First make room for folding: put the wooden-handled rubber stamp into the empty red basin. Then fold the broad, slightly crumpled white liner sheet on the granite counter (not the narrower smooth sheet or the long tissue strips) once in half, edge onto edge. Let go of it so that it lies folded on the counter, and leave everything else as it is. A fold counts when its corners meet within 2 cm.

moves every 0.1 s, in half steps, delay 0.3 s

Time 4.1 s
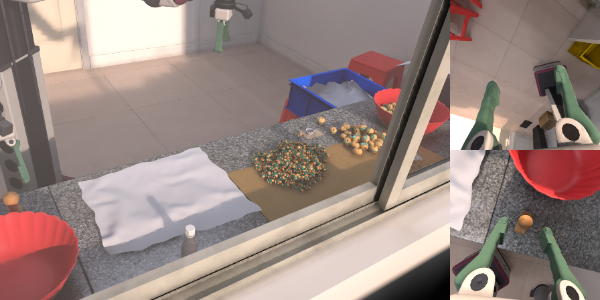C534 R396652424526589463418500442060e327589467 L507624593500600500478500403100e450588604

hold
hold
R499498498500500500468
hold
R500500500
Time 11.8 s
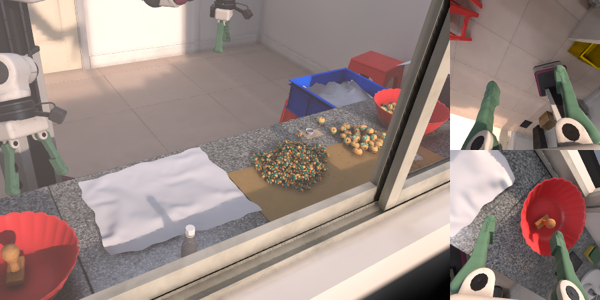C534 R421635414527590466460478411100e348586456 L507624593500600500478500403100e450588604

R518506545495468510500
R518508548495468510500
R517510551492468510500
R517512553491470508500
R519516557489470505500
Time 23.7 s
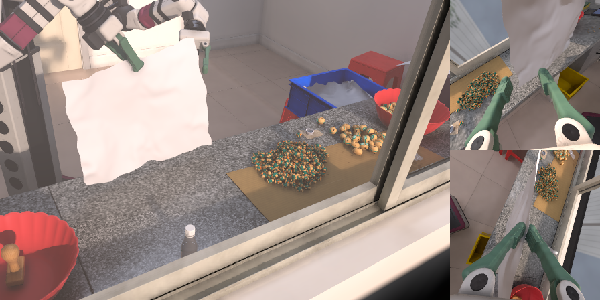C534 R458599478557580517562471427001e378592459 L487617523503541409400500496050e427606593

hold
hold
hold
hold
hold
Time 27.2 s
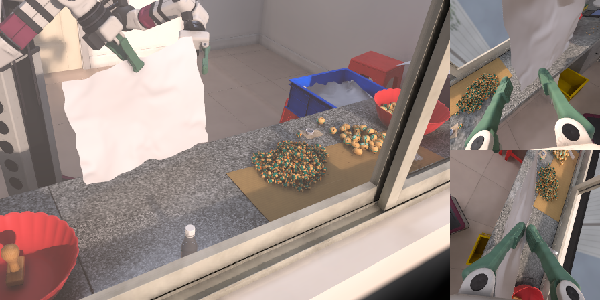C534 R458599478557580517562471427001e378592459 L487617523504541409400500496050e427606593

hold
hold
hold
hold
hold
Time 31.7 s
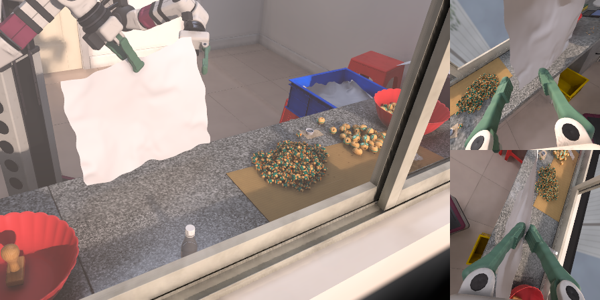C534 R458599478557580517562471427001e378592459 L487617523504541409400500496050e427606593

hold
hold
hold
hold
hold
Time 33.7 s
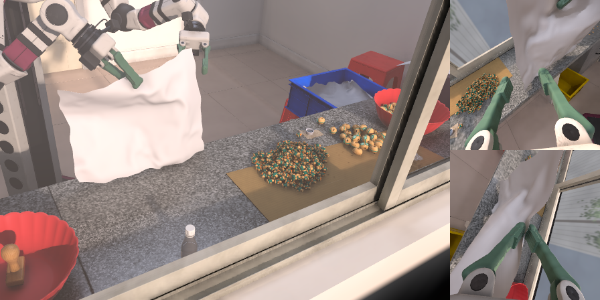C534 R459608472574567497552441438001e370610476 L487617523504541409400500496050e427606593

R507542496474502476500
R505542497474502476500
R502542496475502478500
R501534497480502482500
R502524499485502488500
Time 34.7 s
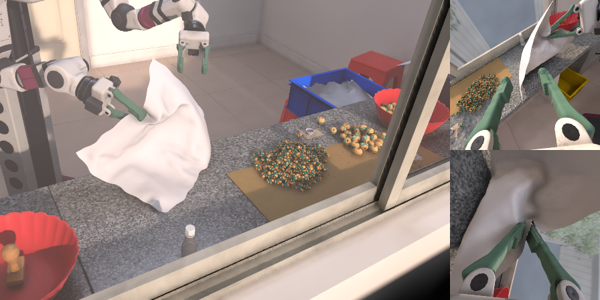C534 R462628469591532474523408468001e358623511 L487617523504541409400500496050e427606593

hold
hold
hold
hold
hold
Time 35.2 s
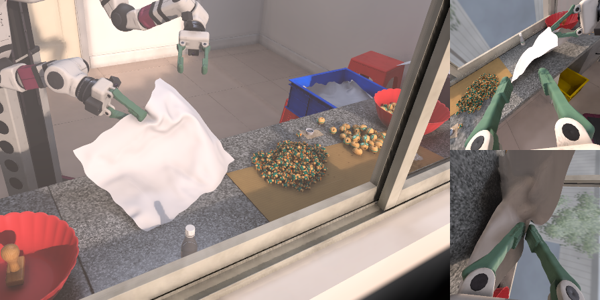C534 R462628469591532474523408468001e358623511 L487617523504541409400500496050e427606593

hold
hold
hold
hold
hold
hold
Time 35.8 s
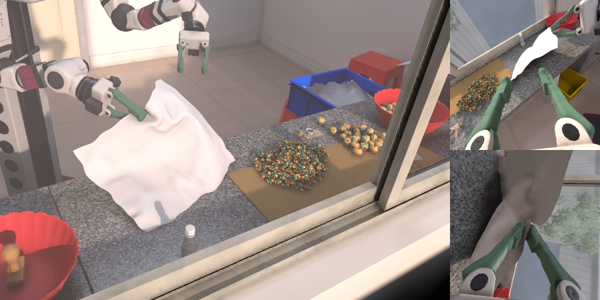C534 R462628469591532474523408468001e358623511 L487617523504541409400500496050e427606593

hold
hold
hold
hold
hold
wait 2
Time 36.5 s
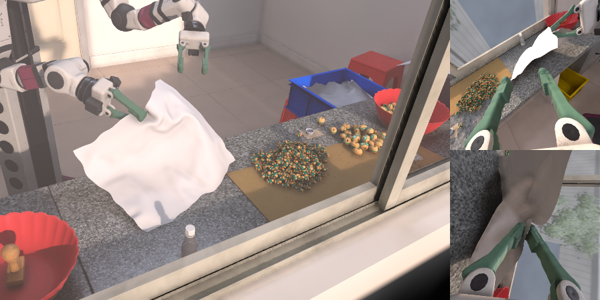C534 R462628469591532474523408468001e358623511 L487617523504541409400500496050e427606593

hold
hold
hold
hold
hold
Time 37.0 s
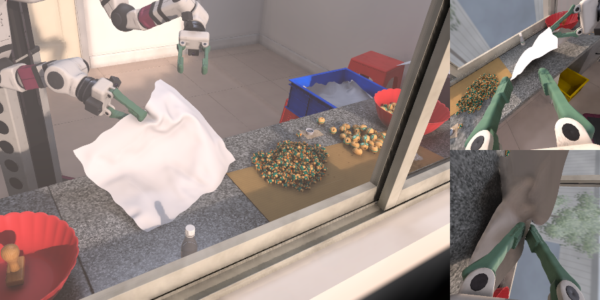C534 R462628469591532474523408468001e358623511 L487617523504541409400500496050e427606593

hold
hold
hold
hold
hold
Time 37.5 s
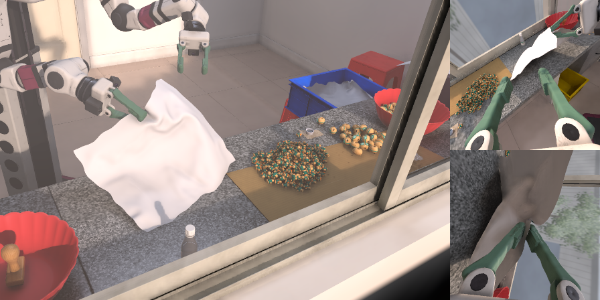C534 R462628469591532474523408468001e358623511 L487617523504541409400500496050e427606593

hold
hold
hold
hold
hold
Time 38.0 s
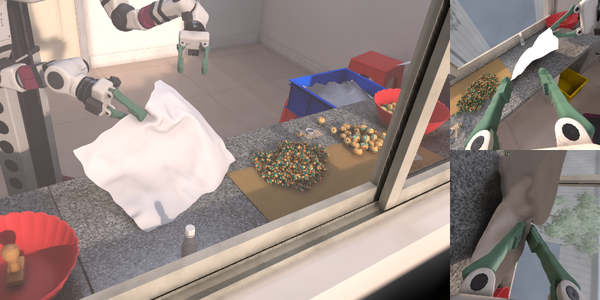C534 R462628469591532474523408468001e358623511 L487617523504541409400500496050e427606593

hold
hold
hold
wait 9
R498492501506500506500
R497484502513498513500
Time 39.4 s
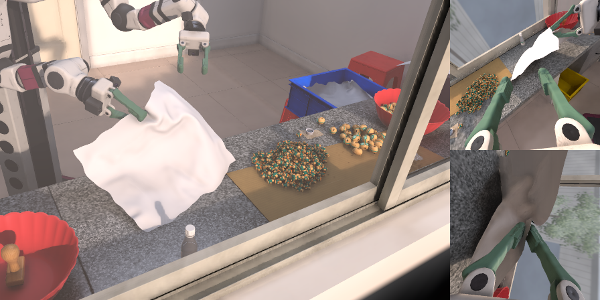C534 R462628469591532474523408468001e358623511 L487617523504541409400500496050e427606593

R497478502520498518500
R497474502525500522500
R497470502525498525500
R495470503525498525500
R493468504526498524500
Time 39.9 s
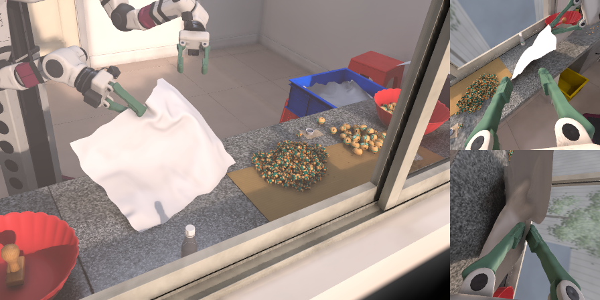C534 R461623470587546480534417456001e362622503 L487617523504541409400500496050e427606593

R493466504526498524500
R493462507526498524500
R491458508527498525500
R489454509527498525500
R487454510526498524500
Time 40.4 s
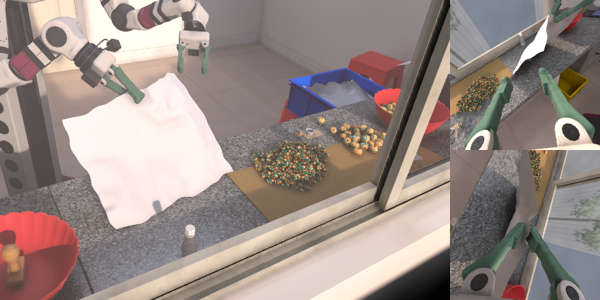C534 R459614471574567495551439439001e369613480 L487617523504541409400500496050e427606593

R489452512526498524500
R489452512525498522500
R492462510522498517500
R494474506517498513500
R498484504
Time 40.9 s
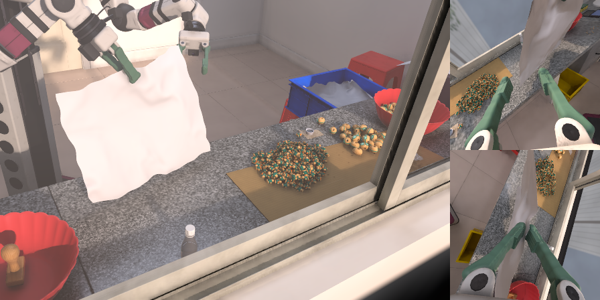C534 R456601474557581514562468428001e373590457 L487617523504541409400500496050e427606593

R499494503504500502500
hold
hold
hold
hold
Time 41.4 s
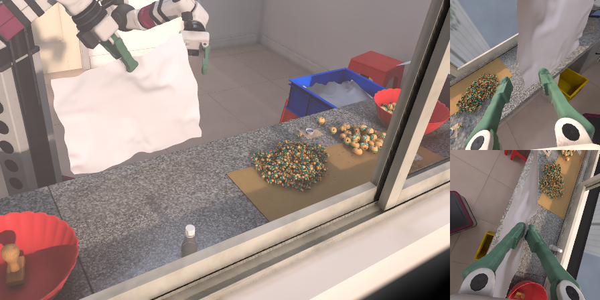C534 R455598475552583520564478426001e373583453 L487617523504541409400500496050e427606593

hold
hold
hold
hold
hold
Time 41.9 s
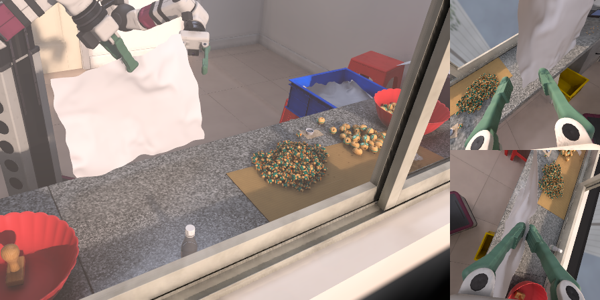C534 R455598475552583521564478426001e373583453 L487617523504541409400500496050e427606593

hold
hold
hold
hold
hold
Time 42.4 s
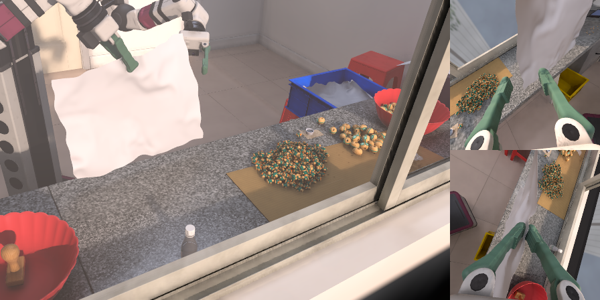C534 R455598475552583521564478426001e373583453 L487617523504541409400500496050e427606593

hold
hold
hold
hold
hold
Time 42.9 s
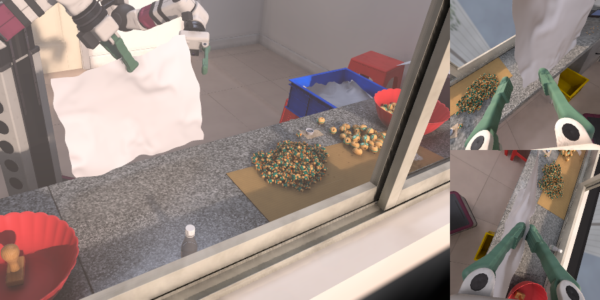C534 R455598475552583521564478426002e373583453 L487617523504541409400500496050e427606593

hold
hold
hold
hold
hold
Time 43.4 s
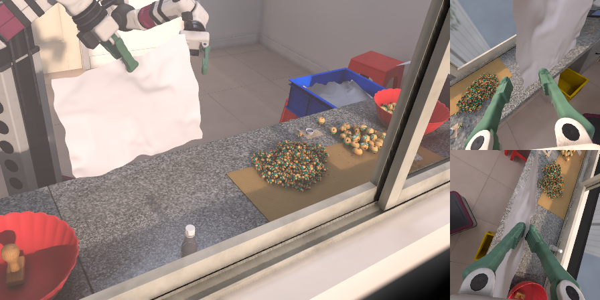C534 R455598475552583521564478426002e373583453 L487617523504541409400500496050e427606593

hold
hold
hold
hold
hold
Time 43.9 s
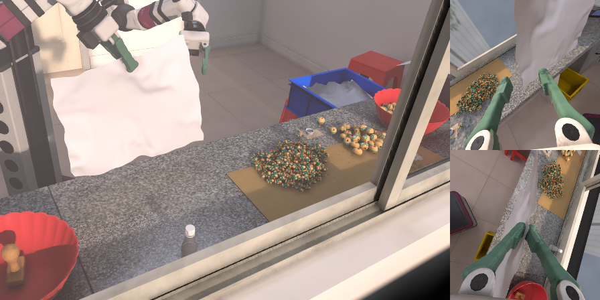C534 R455598475552583521564478426002e373583453 L487617523504541409400500496050e427606593

hold
hold
hold
hold
hold
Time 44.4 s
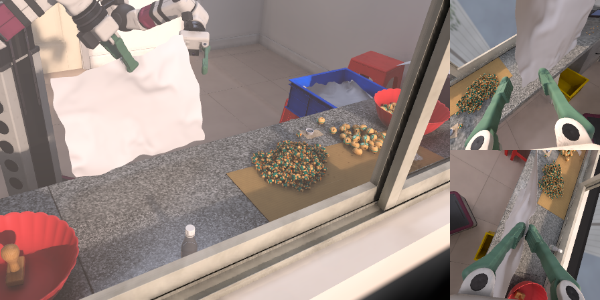C534 R455598475552583521564478426002e373583453 L487617523504541409400500496050e427606593

hold
hold
hold
hold
hold
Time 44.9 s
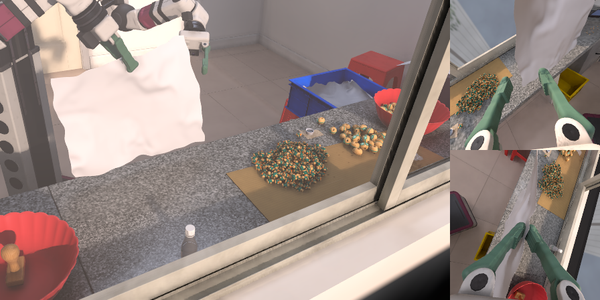C534 R455598475552583521564478426002e373583453 L487617523504541409400500496050e427606593

hold
hold
hold
hold
hold
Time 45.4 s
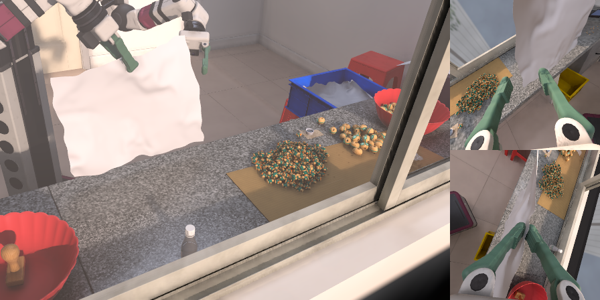C534 R455598475552583521564478426002e373583453 L487617523504541409400500496050e427606593

hold
hold
hold
hold
R505510490504500502500
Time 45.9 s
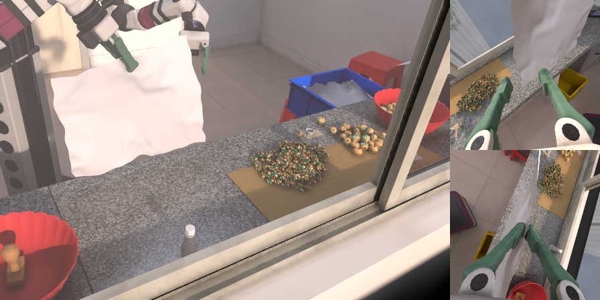C534 R455598475552583521564478426002e373583453 L487617523504541409400500496050e427606593

R511522479508500505500
R514526473508500505500
R515524467505500504500
R519522462502500503500
R521520459
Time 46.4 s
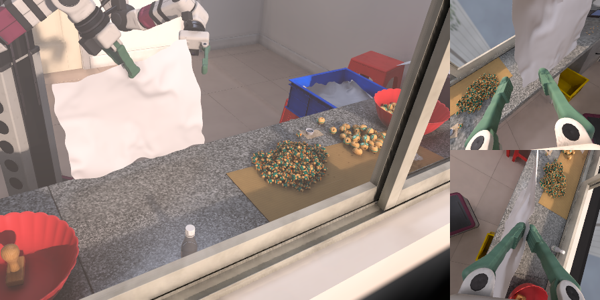C534 R457601471550583524565483426002e374584454 L487617523504541409400500496050e427606593

R521520459497500499500
R520522457496502498500
R521524459491502494500
R520528460486502490500
R521532461484502486500
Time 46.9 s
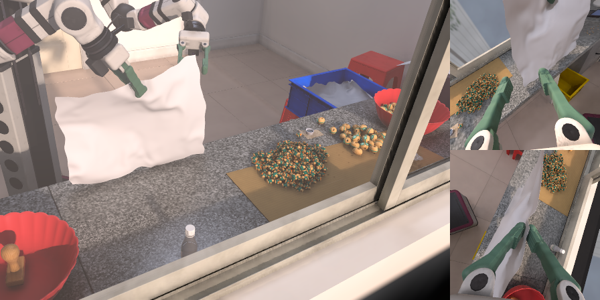C534 R462607461549584525565484426002e378586455 L487617523504541409400500496050e427606593

R519532462484502486500
R518534465483502484500
R517538471481502484500
R516542476480502482500
R513540483478502480500
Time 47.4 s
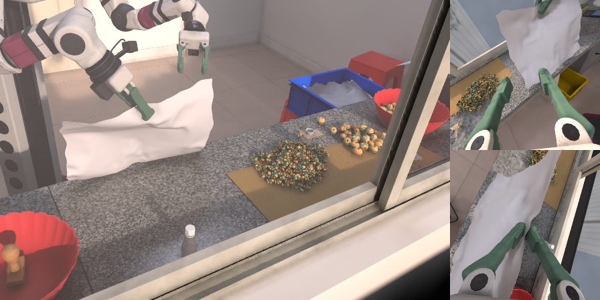C534 R469616449559580514562467429002e380592459 L487617523504541409400500496050e427606593

R509534488481502484500
R506524491485502488500
R502512496491500494500
hold
hold
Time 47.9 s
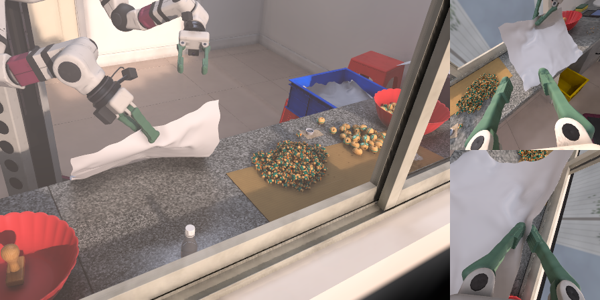C534 R472626444570572500555447435002e377601466 L487617523504541409400500496050e427606593

R500500500
hold
hold
hold
hold
